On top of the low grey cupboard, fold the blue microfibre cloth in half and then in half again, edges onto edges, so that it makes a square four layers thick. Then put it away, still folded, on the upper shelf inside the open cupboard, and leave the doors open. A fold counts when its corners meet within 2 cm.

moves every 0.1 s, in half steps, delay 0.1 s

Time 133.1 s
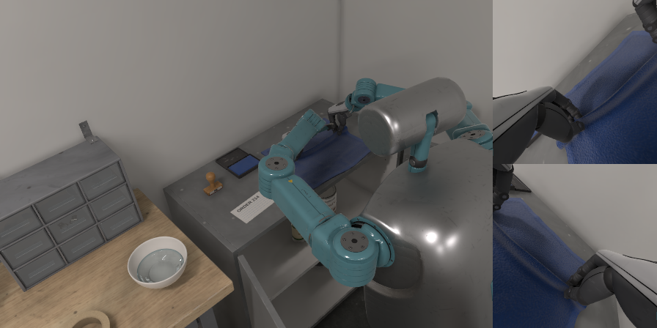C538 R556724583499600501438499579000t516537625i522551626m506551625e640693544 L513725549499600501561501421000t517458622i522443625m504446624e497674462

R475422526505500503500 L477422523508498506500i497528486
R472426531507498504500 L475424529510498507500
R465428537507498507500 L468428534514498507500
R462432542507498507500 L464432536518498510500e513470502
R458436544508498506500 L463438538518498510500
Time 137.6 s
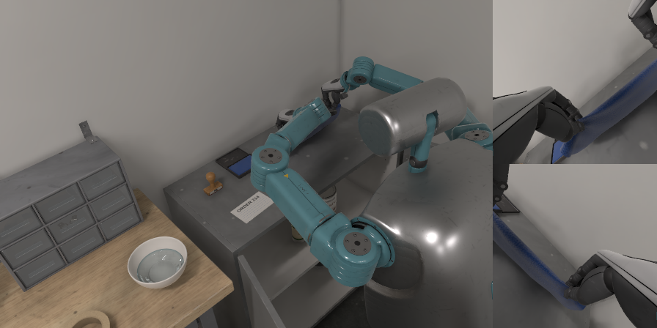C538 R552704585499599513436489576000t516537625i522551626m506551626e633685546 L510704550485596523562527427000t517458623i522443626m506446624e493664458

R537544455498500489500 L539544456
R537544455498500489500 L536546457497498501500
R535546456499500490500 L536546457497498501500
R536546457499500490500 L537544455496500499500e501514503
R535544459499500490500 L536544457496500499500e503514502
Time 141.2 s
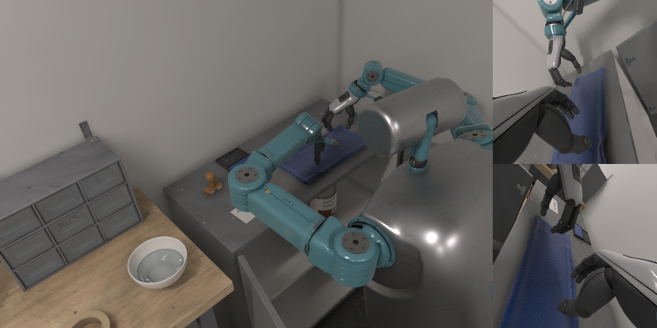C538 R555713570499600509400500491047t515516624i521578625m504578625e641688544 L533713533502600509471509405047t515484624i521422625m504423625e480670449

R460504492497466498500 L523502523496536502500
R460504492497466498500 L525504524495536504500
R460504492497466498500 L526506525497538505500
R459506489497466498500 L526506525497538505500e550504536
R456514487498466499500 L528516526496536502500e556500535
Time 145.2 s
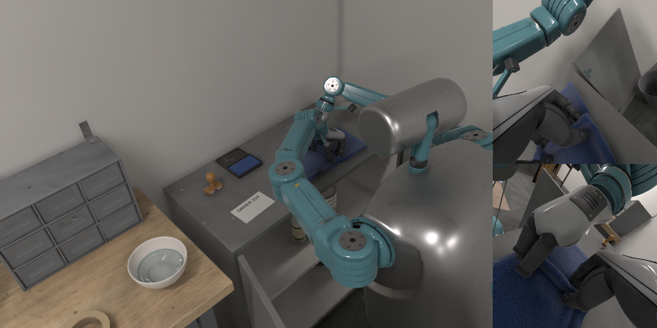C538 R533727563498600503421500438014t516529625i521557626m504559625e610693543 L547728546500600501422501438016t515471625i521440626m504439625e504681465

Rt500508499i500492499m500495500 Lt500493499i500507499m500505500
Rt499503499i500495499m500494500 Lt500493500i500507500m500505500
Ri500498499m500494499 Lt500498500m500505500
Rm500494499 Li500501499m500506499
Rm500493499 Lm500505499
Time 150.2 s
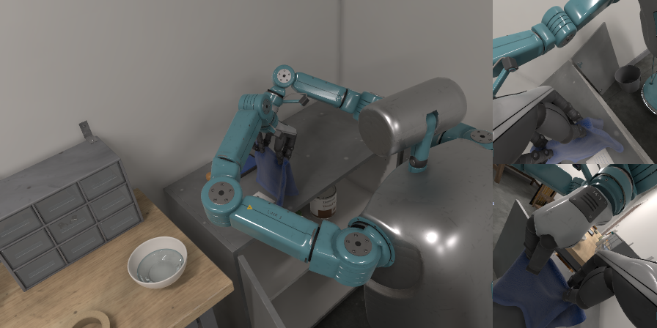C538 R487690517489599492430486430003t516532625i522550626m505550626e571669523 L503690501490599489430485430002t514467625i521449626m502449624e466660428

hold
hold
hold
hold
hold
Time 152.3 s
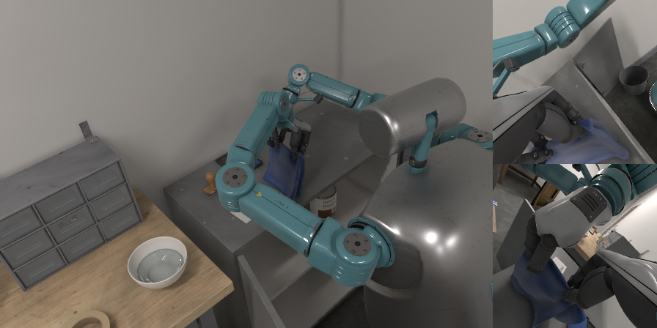C538 R500696530487599490431484430003t516532625i522550626m505551626e582677533 L516696514489599489431484430002t514467625i521449626m502449624e473661440

R547534551497500501500 L550536551499500502500
R545538547 L547540548
R543542543499498502500 L545544545499500502500
R540546541499498502500 L541546540
R536550539499500502500e535522512 L538548537499500502500
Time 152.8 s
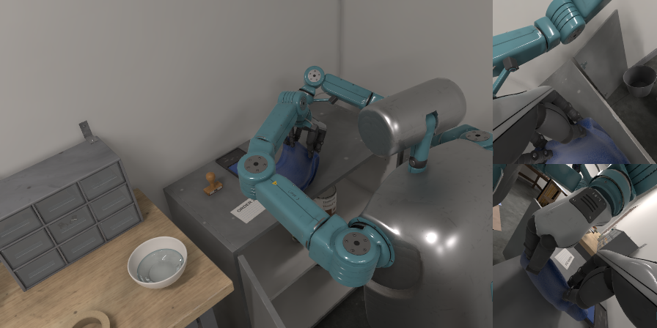C538 R513706543486598489431482430003t516532625i522551626m505551626e593685539 L529707527488598487431483430002t514467625i521449626m502449624e485665453

R535550538499500502500 L535548538
R534546535499500502500 L536546536501500503500
R532544531497500501500 L532544531
R529538529 L529542529499500502500
R525536527499500502500 L525538527
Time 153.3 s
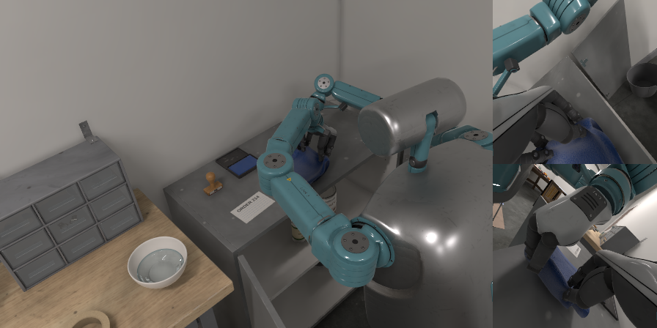C538 R522719552485598487431480430003t516533625i522551626m505551626e601691541 L538719536487598486431481430002t514467625i521449626m502449624e497671462

R520530523 L522532522
R516524516 L518524517
R507512507500500500500 L510514509
R502506504
hold
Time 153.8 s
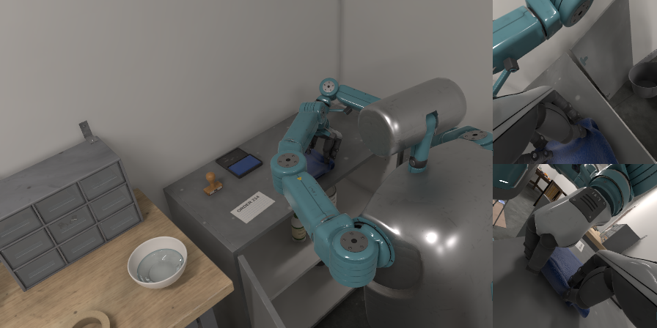C538 R526725556484598487432479430003t516533625i522551626m505551626e604694541 L542725541486598486431480430002t514467625i521449626m502449624e505675466

L498500499499498502500
R500500500
L500500500500500500500
hold
Rt504544478 Lt507454476i497529484
Rt502532486i498483491m500494494 Lt504468486i498517492m503504497
R500498500t500505498i499507500m499514500 L500498500t502496497i500493499m501488500
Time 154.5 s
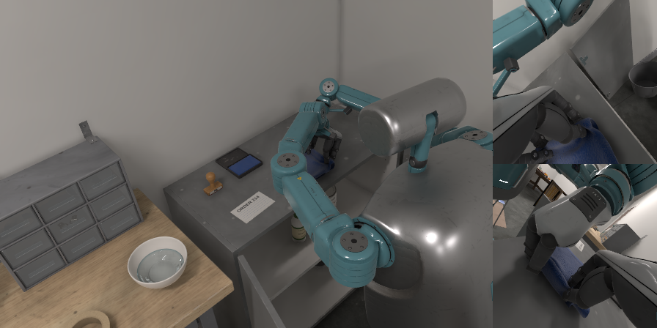C538 R526725556484598487432479430003t516533625i522551626m505551626e604694541 L542725541486598486431480430002t514467625i521449626m502449624e506675466

R500496500t499484500i500524500m500523500 L500494500t501517500i500477501m502476501
R499488502t499479500i501524500m500526500 L500488500t501521499i499473499m501479500
R502470501t499477499i501525497m501520499 L500476500t501522499i499474498m502479500e503480499
R507454504501502498500t500490499i500511499m500509499 L500464500t500510499i500489498m501491500
R532448521503506495500t500498500i500503500m500501500 L497462501t500501500i500498500
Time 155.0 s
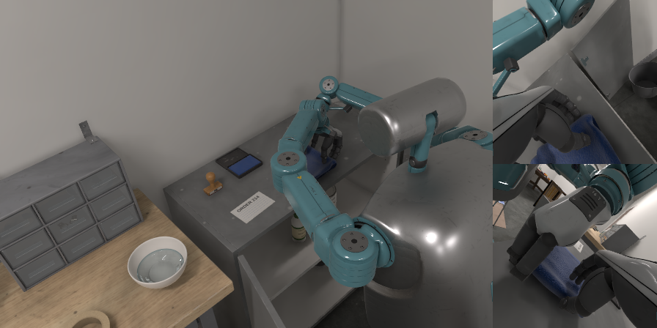C538 R526722557484598487432479430045t515517625i521576626m504577626e604693542 L542722541486598486431480430044t515484624i521424625m504425625e506673466

R555452540507510490500i500498501 L493470503501502498500
R572460551509514487500 L488482507504504498500
R577468554510516485500t500501500 L478494507505508496500m500501500
R577474554509516487500e550472512 L463506511508512491500
R572478551509514487500 L453516516511516488500
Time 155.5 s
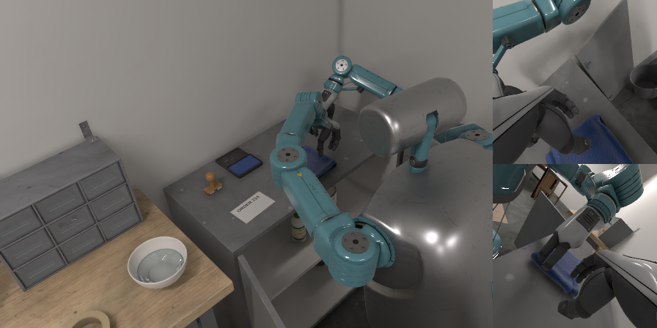C538 R541710567492599494423490437049t515514625i521579626m504578626e613686545 L540716542487599488429483432049t515485624i521421625m505421625e505670465

R555482540505512489500 L456516516511516488500
R538486526503508492500 L468512512507512490500
R520494513503504495500 L484506506503506495500
L494502501
hold
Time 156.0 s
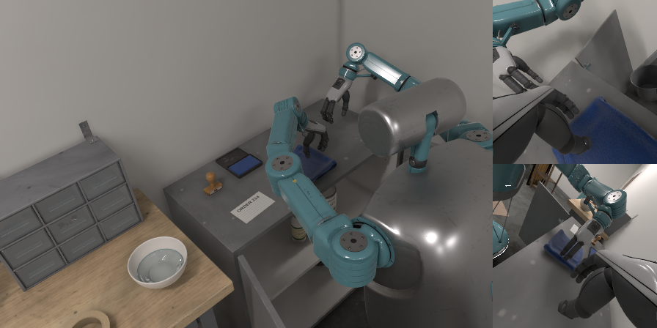C538 R555706576500600500417500444049t515515624i521579626m504578626e620681546 L531719545496600497420494440048t515485624i521422625m505422625e503676465

hold
hold
hold
L501512503500498500500
L502532504500494500500
L502542504500494500500
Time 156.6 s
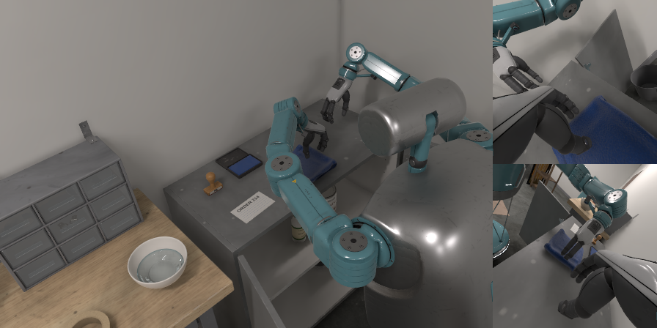C538 R555706576500600500417500444049t515515624i521579626m504578626e620681546 L530720545495600497421494439048t515485624i521422625m505422625e503676465

L499536502
L499526502
L500516500
L500508500m499499501
hold
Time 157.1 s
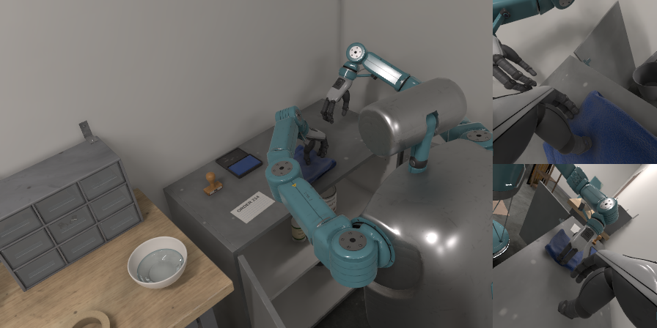C538 R555706576500600500417500444049t515515624i521579626m504578626e620681546 L531727546496600497422495437048t515485624i521422625m505423625e503680465

hold
Lm500498501
hold
Lt499499500
Li500498500
Lt500495500i500504500m500505500
hold
Lt500495500i500505500m500505500
Lt500495500i500504500m500505500
Li500504500m500505500
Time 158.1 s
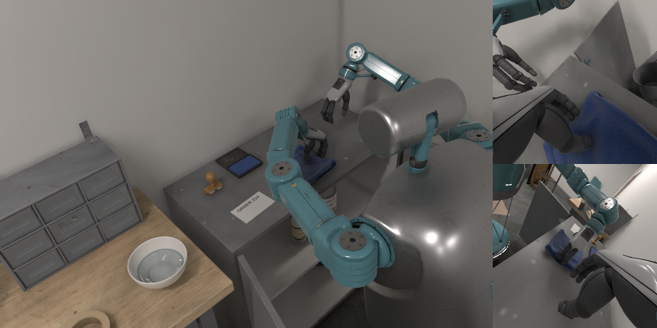C538 R555706576500600500417500444049t515515624i521579626m504578626e620681546 L531727546496600497422495437042t515483625i521426625m504426625e503680465

Lt500495500i500504500m500505500
Lt500495500i500504500m500505500
Lt500494499i500504500m500505500
L498508499t500494499i500504500m500505500
Lt500494499i500504500m500505500
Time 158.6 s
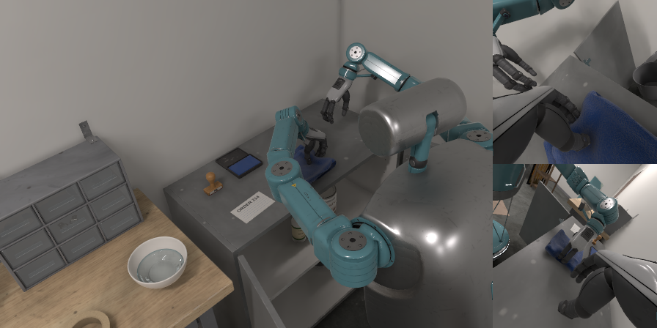C538 R555706576500600500417500444049t515515624i521579626m504578626e620681546 L531727546496600497422495437033t515480625i521432625m504433625e503680465

Lt500495500i500504500m500505500
Li500504500m500505500
Lt500495500i500504500m500505500
Lt500494500i500504500m500505500
Lt500498500i500504501m500505500
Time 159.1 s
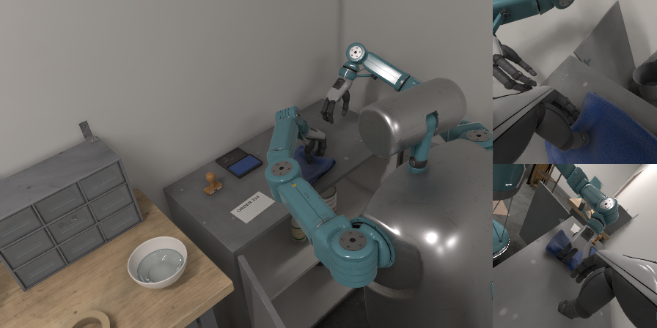C538 R555706576500600500417500444049t515515624i521579626m504578626e620681546 L531727546496600497422495437024t515477625i521437625m504439625e503680465

Li500504501m500505500
Li500505500m500506500
Li500507499m500506499
Li501507499m500507499
Lm500507499
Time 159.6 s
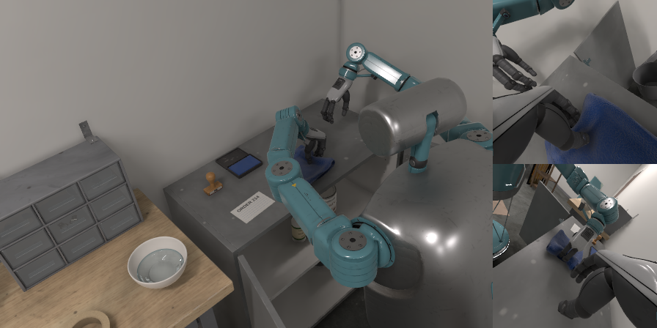C538 R555706576500600500417500444049t515515624i521579626m504578626e620681546 L531727546496600497422495437019t515478625i521443626m504445626e503680465

Li500506499m500502499
Li500506499m500500499
hold
Lt501489498i499503499m500503499
Lt502480496i499508497m500506498
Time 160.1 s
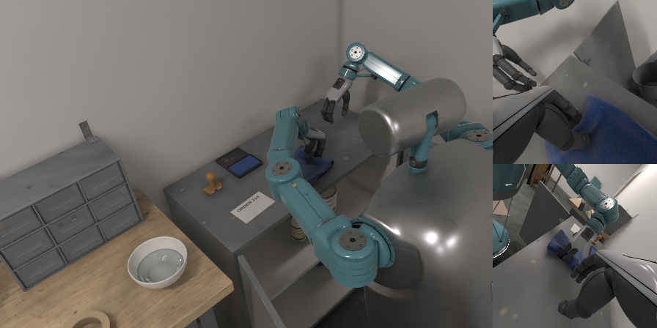C538 R555706576500600500417500444049t515515624i521579626m504578626e620681546 L531727546495600497422495437017t514479625i522448626m504446626e503680465

Lt503472492i498513493m501509496
Lt503469491i498516493m501510496
hold
hold
Lt503471491i498516493m500509495
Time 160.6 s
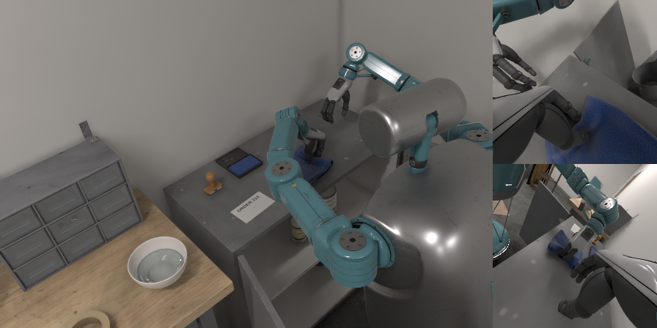C538 R555706576500600500417500444049t515515624i521579626m504578626e620681546 L531727546495600497422494437011t515475625i521450625m504448626e503680465

Lm501510495
L499490497t503470491
L496472492e484478492
L493450486501500498500i496516493m500510495e473464487
L490426479t502470490m499511495e470458484
L490414476499498497500i496517492e470454480
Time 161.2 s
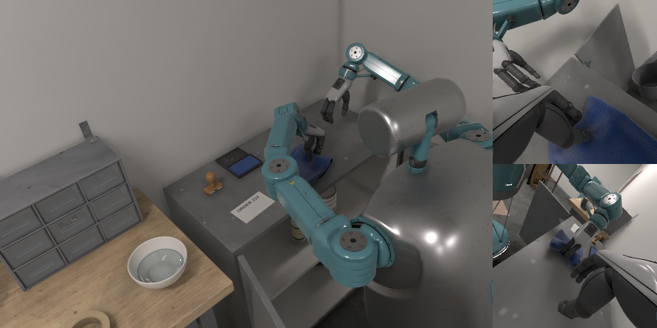C538 R555706577500600500417500444049t515515624i521579626m504578626e620681546 L530723545495600497422494437010t516474625i524450626m506448626e499676463

L488412475499494497500i498518492m500511495e470448477
L487424472501484498500t503470490m501511495e460452470
L487446469501474498500e454464464
L485468468499468497500e453470459
L487476469501468496500t503469490i497518492m500512494e456476458
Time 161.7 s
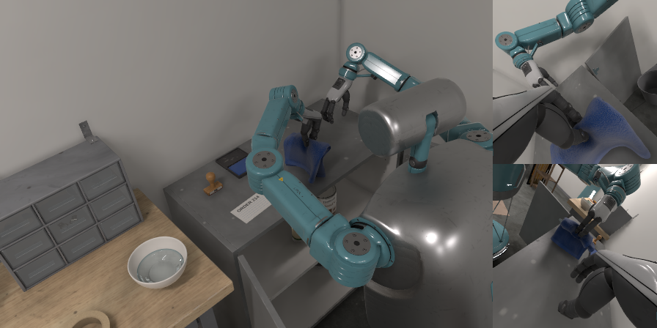C538 R555706576500600500417500444049t515515624i521579626m504578626e620681546 L527701537497600498430496429010t514474625i522450626m505449627e489664456

L491480474501472498500e467478466
L492484483501478498500
L495490489498486499500t504468490
hold
L500500500500500500500
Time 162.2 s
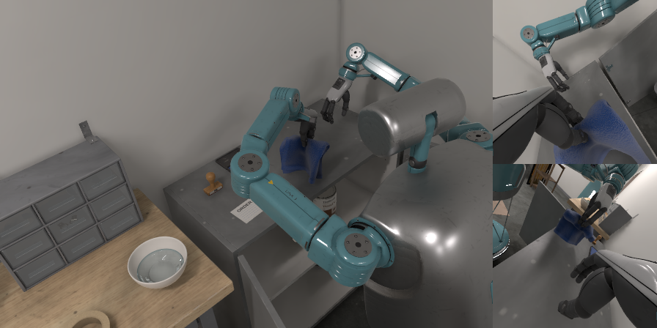C538 R555706576500600500417500444049t515515624i521579626m504578626e620681547 L524696531500600498448498415009t513475625i522451625m507449627e481659448

L500500500
hold
hold
hold
hold
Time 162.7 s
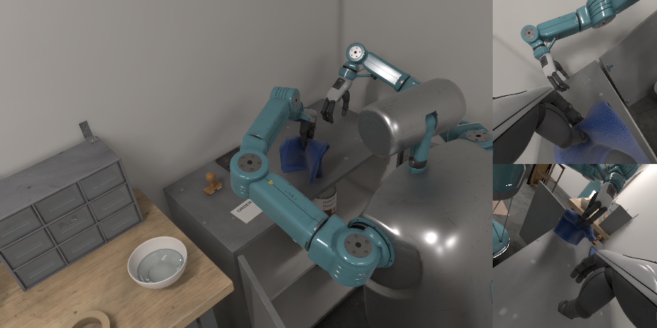C538 R555706576500600500417500444049t515515624i521579626m504578626e620681547 L524696531500600498448498414009t513474625i522451625m507449627e481658448

hold
hold
hold
hold
hold
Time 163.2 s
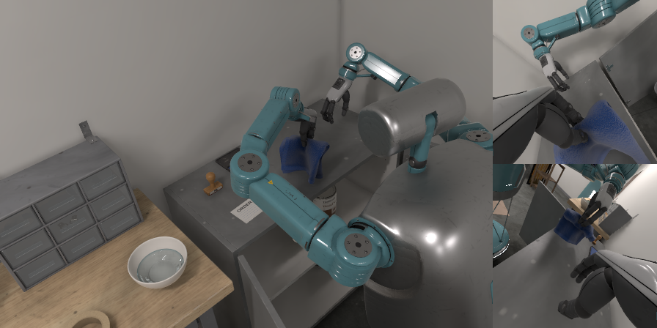C538 R555706576500600500417500444049t515515624i521579626m504578626e620681547 L524696531500600498448498415009t513474625i522451625m507449627e481658448

hold
hold
hold
hold
hold
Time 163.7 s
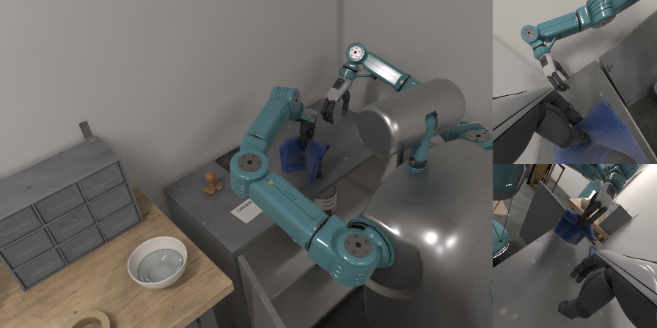C538 R555706576500600500417500444049t515515624i521579626m504578626e620681547 L524696531500600498448498415009t513474625i522451625m507449627e481658448

hold
hold
hold
hold
hold
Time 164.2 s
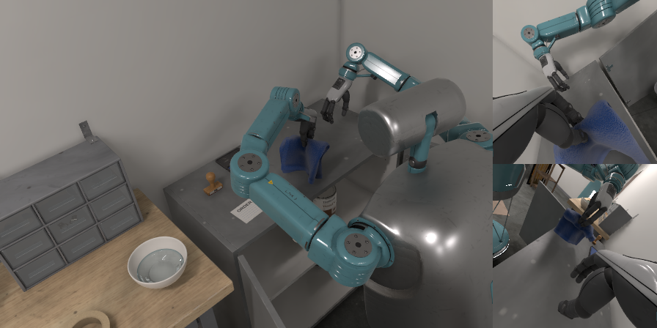C538 R555706576500600500417500444049t515515624i521579626m504578626e620681547 L524696531500600498448498415009t513474625i522451625m507449627e481658448

hold
hold
hold
hold
L503502481500492500500
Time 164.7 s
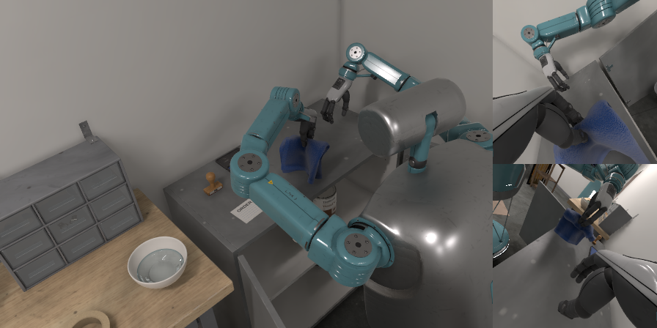C538 R555706576500600500417500444049t515515624i521579626m504578626e620681547 L524696531500600498448498415009t513474625i522451625m507449627e481658448

L509502458497482501500
L514502437496474502500
L518504423493468503500
L521506415493466503500e482454452
L520506412492464502500e490452454
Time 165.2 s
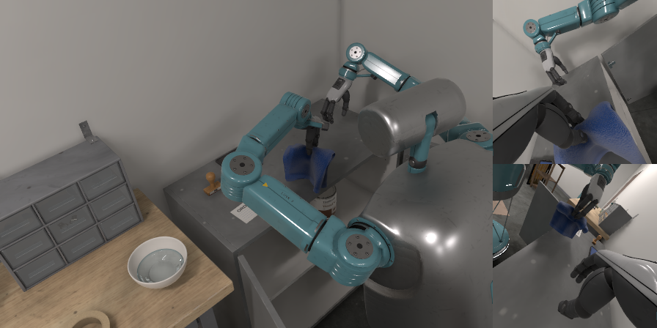C538 R555706577500600500417500444049t515515624i521579626m504578626e620681547 L527696519499600495464495407009t512474625i522452625m507449627e476653440

L520506412492464502500e495456461
L519508414492464502500
R500500500 L516516422494464501500
L513530434496464499500
L510548449499464502500t508468490
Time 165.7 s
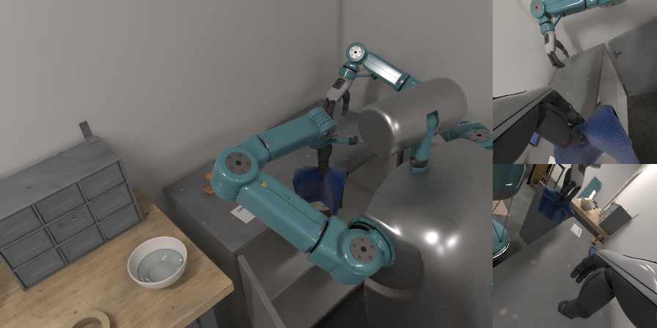C538 R555706576500600500417500444049t515515624i521579626m504578626e620681546 L532699495500599490496490401008t509474625i522453625m507449627e474642429

L506564463502462504500
L501580481504464505500e520508538
L497592493506464506500m498513493e526518554
L497598498507464507500e530534566
Re500502500 L498598499507466507500e534548571
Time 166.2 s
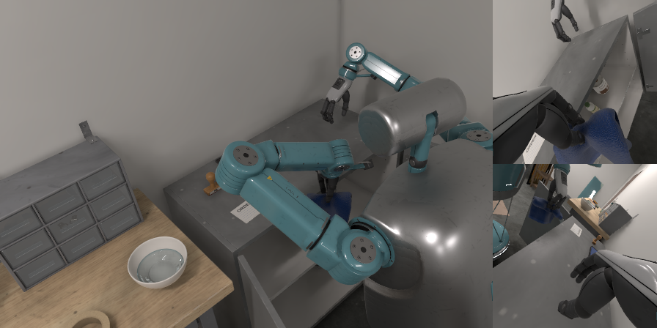C538 R555706577500600500417500444049t515515624i521579626m504578626e620681546 L533718487499600492530493405008t507474625i522454624m507448627e478643436

L497598501506466509500e540558573
L496598502508464510500e540572570
L494598501508464510500e532600560
L491600503509466511500e531608550
L484598506512470515500e531612536
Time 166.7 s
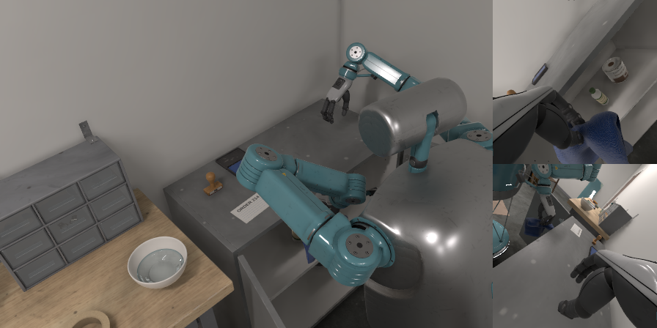C538 R555706576500600500417500444049t515515624i521579626m504578626e620681546 L532745487492600497559502419007t505473624i522455624m508448628e488662454

L476594508514474519500e519622515
L463586511517478521500e506628494
L454580515520482523500e503622481
L448572516519484525500e507602476
L443566517519484525500e507588471
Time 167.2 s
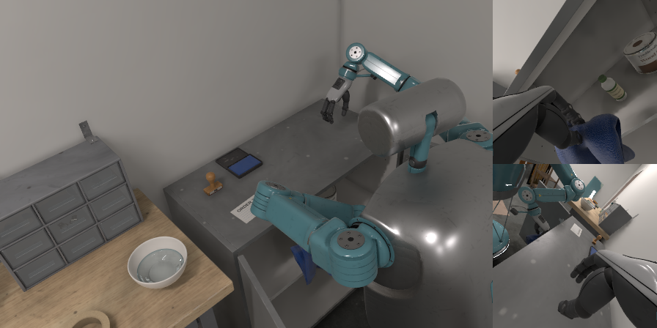C538 R555706577500600500417500444049t515515624i521579626m504578626e620681546 L523769491475596508574524437006t503472624i522455624m508447628e492694457

L437558518519484525500e505580467
L437550518516486523500t514471491e505570465
L448538516511488519500e506554470
L462524510508490513500e506538477
L479512505e502520487
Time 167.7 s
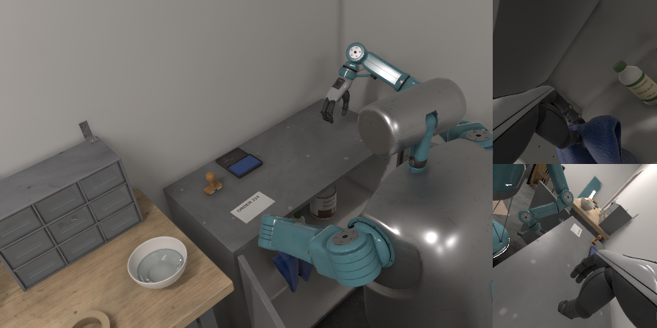C538 R555706577500600500417500444049t515515624i521579626m504578626e620681546 L507783495453587516573548452005t503470624i522455624m508446629e494714449

hold
hold
L500500500
L500500500502500501500
L500500500
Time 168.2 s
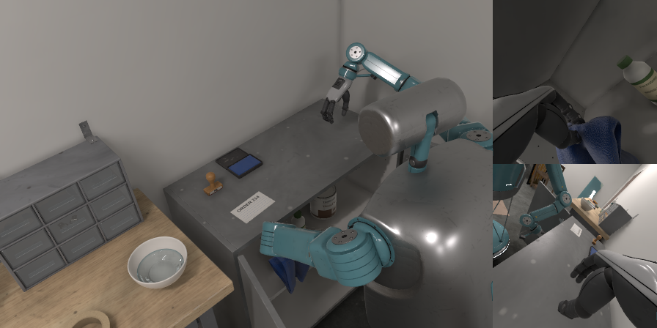C538 R555706577500600500417500444049t515515624i521579626m504578626e620681546 L504785496451586516573551455005t502470623i522455624m508446629e494716447

hold
hold
hold
hold
hold
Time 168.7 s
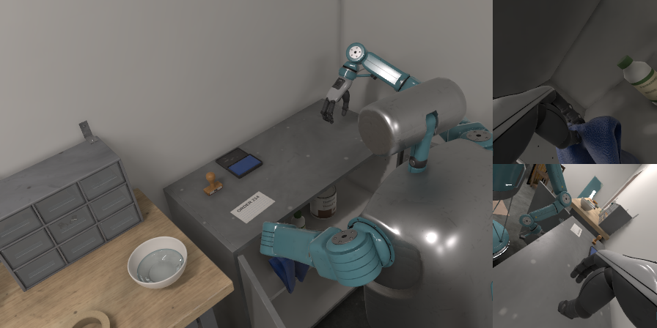C538 R555706577500600500417500444049t515515624i521579626m504578626e620681546 L504785496451585517573551455005t502470623i522455624m508446629e494717447

hold
hold
hold
L498500503
L486504514500494500500e499508494
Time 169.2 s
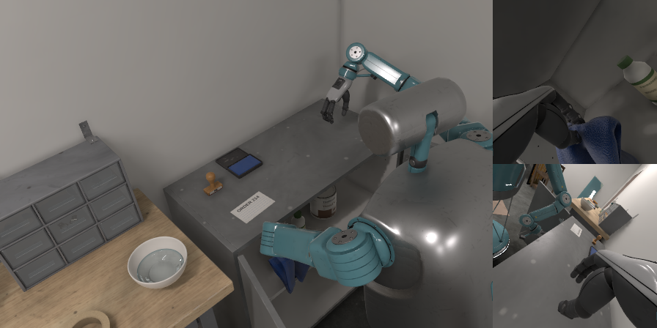C538 R555706577500600500417500444049t515515624i521579626m504578626e620681546 L504785496451585517573551455005t502470623i522455624m508446629e494717447

L470508526503490499500e502518487
L460514534508490498500e502526479
L455516537513492499500e504522483
L453522538513492499500e509516494
L454526539513494499500e515510503
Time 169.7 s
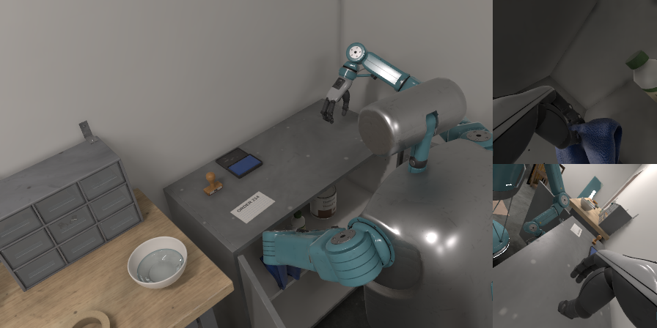C538 R555706577500600500417500444049t515515624i521579626m504578626e620681546 L495788504450585518577553464004t502470623i522455624m508446629e495721444

L458530537510494499500
L460534534507494497500
L462538532505498496500
L463538530505500496500
L468536529503504495500e533522498
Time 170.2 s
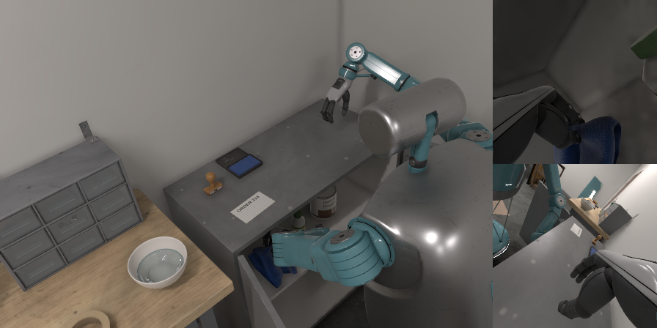C538 R555706577500600500417500444049t515515624i521579626m504578626e620681546 L484798514451585521579553471004t502470623i522455624m508446629e501725445

L470536526502508494500e531522494
L471534521503510495500e523518494
L474528521506512494500e522516496
L479522517506512494500e513512495
L485514512505512496500e506508494
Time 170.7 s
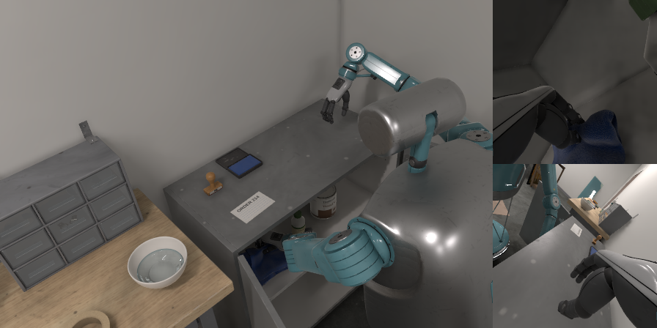C538 R555706577500600500417500444049t515515624i521579626m504578626e620681546 L476806520457586527580550466004t502470623i522455624m508446629e509730444

L489512509504512498500e503506495
L488510507504510498500e505504496
L495506504e502504497
hold
hold
